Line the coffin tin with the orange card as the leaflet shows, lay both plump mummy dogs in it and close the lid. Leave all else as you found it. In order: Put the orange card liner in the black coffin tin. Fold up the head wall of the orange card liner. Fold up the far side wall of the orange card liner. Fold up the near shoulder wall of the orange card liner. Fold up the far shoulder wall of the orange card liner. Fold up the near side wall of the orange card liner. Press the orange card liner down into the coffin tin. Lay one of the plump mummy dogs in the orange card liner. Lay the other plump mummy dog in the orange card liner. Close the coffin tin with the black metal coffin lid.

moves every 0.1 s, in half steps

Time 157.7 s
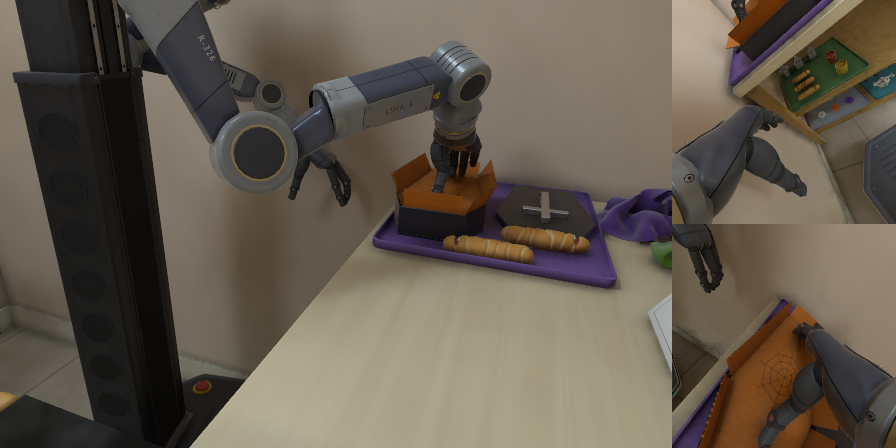C522 R545563449500600501532499595096t515464606i521630607m504630608r487631605l469625583e474533389 L490584501500600500404500527096t515512623i521394624m504394625r487393622l472396602e393508504

hold
R497510494493500504500
R497508494m500490504
Rm500491504
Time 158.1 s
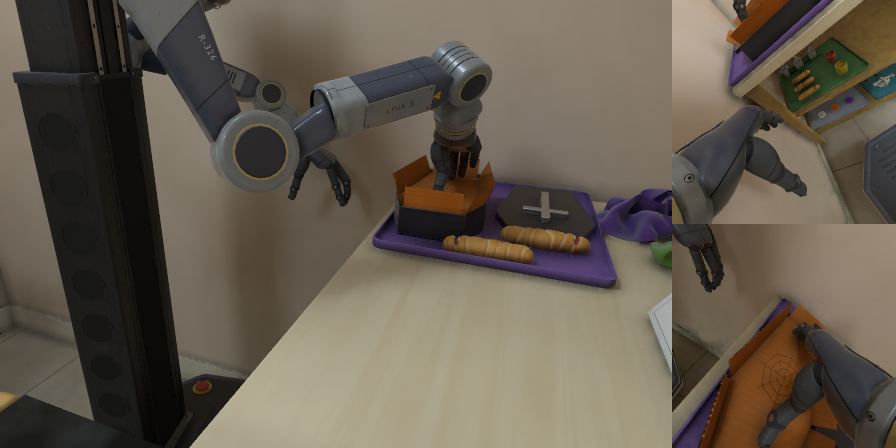C522 R545563449499600500532500595096t515464606i521630607m505627610r487631605l469625583e474533389 L490584501500600500404500527096t515512623i521394624m504394625r487393622l472396602e393508504

Rm500492504
Rm500493503
R494510494
Rm499494503
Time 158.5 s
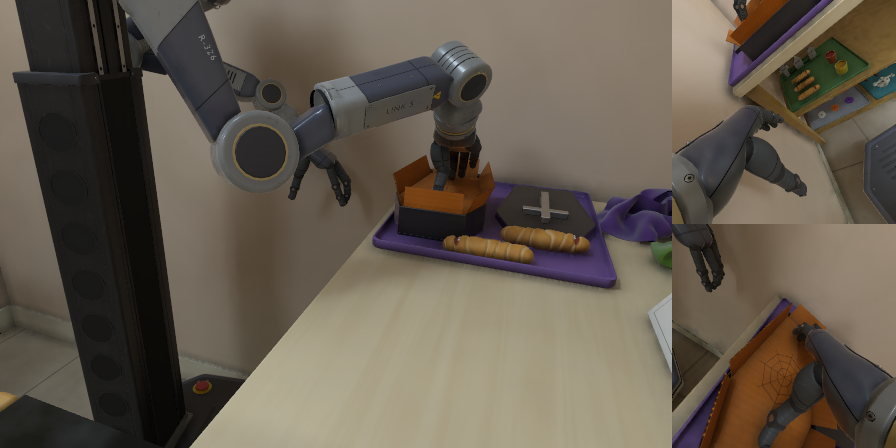C522 R545564448499600500532500595096t515464606i521630607m504627610r487631605l469625583e474533389 L490584501500600500404500527096t515512623i521394624m504394625r487393622l472396602e393508504

R497512494m499494503
R497512494m500495503
R497512494
hold
